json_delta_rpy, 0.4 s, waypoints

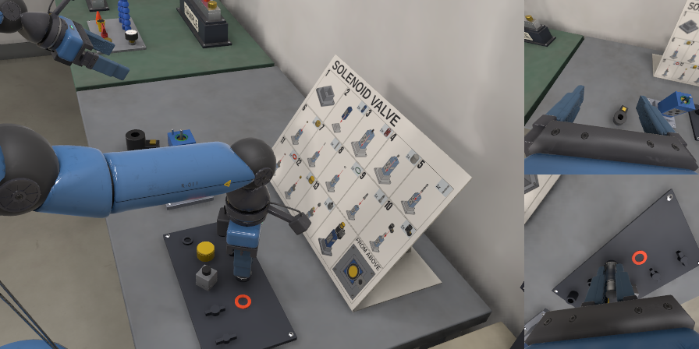R 547 -168 42, 0 0 -100, -55 -84 0, 19. L 456 310 218, 81 8 -58, 4 -100 -8, 94. Base. Camera 284 -674 709, 38 68 -63, 90 -44 7

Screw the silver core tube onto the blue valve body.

{"right": {"position": {"x": 0.9, "y": 85.6, "z": 81.2}, "rotation": {"roll": -0.8, "pitch": -19.0, "yaw": 17.4}, "grip": 0.00}, "left": {"position": {"x": -0.1, "y": 0.0, "z": 0.0}}, "base": {"forward": 0.1, "left": 0.1, "turn_left": 0.0}}
